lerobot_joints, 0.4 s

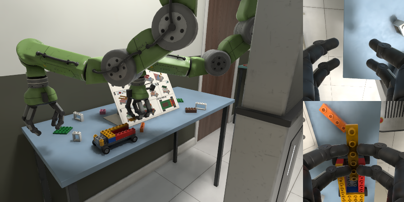R joints -46 -11 46 64 43 -124 -88, 359 92 84, 0 -1 -100, -100 5 0, 10, tips 18 -13 130, 18 12 130, -18 12 130, -18 -11 130. L joints 30 0 44 58 135 127 -163, 468 425 112, 0 0 -100, 5 -100 0, 45, tips 19 31 147, 18 -30 147, -18 -31 147, -18 30 147. Torso joints 767. Base. Camera -237 587 413, 69 -66 -31, -69 -72 0
{"right_j1.pos": -46.2, "right_j2.pos": -11.0, "right_j3.pos": 46.2, "right_j4.pos": 64.2, "right_j5.pos": 43.1, "right_j6.pos": -123.9, "right_j7.pos": -87.8, "right_grip.pos": 8, "right_thumb_x.pos": 18.4, "right_thumb_y.pos": -13.4, "right_thumb_z.pos": 129.9, "right_index_x.pos": 18.4, "right_index_y.pos": 12.4, "right_index_z.pos": 130.2, "right_middle_x.pos": -18.4, "right_middle_y.pos": 11.7, "right_middle_z.pos": 130.2, "right_ring_x.pos": -18.4, "right_ring_y.pos": -11.3, "right_ring_z.pos": 130.0, "left_j1.pos": 30.3, "left_j2.pos": -0.2, "left_j3.pos": 43.8, "left_j4.pos": 58.1, "left_j5.pos": 134.8, "left_j6.pos": 127.0, "left_j7.pos": -162.7, "left_grip.pos": 36, "left_thumb_x.pos": 18.6, "left_thumb_y.pos": 30.8, "left_thumb_z.pos": 146.6, "left_index_x.pos": 18.4, "left_index_y.pos": -30.4, "left_index_z.pos": 146.9, "left_middle_x.pos": -18.4, "left_middle_y.pos": -30.9, "left_middle_z.pos": 146.6, "left_ring_x.pos": -18.4, "left_ring_y.pos": 30.5, "left_ring_z.pos": 146.7, "t1.pos": 767.1, "forward.pos": 0.0, "left.pos": 0.0, "turn_left.pos": 0.0}

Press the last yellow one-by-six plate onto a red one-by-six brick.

{"right_j1.pos": -50.8, "right_j2.pos": -4.1, "right_j3.pos": 42.7, "right_j4.pos": 58.5, "right_j5.pos": 40.7, "right_j6.pos": -119.8, "right_j7.pos": -86.1, "right_grip.pos": 0, "right_thumb_x.pos": 18.4, "right_thumb_y.pos": -11.5, "right_thumb_z.pos": 128.7, "right_index_x.pos": 18.4, "right_index_y.pos": 7.6, "right_index_z.pos": 127.4, "right_middle_x.pos": -18.4, "right_middle_y.pos": 8.4, "right_middle_z.pos": 128.0, "right_ring_x.pos": -18.4, "right_ring_y.pos": -6.6, "right_ring_z.pos": 127.7, "left_j1.pos": 30.3, "left_j2.pos": -0.2, "left_j3.pos": 43.8, "left_j4.pos": 58.1, "left_j5.pos": 134.8, "left_j6.pos": 127.1, "left_j7.pos": -162.7, "left_grip.pos": 36, "left_thumb_x.pos": 18.6, "left_thumb_y.pos": 31.4, "left_thumb_z.pos": 146.5, "left_index_x.pos": 18.4, "left_index_y.pos": -30.6, "left_index_z.pos": 146.9, "left_middle_x.pos": -18.4, "left_middle_y.pos": -31.4, "left_middle_z.pos": 146.6, "left_ring_x.pos": -18.4, "left_ring_y.pos": 30.5, "left_ring_z.pos": 146.7, "t1.pos": 767.1, "forward.pos": 0.2, "left.pos": 0.0, "turn_left.pos": 0.0}
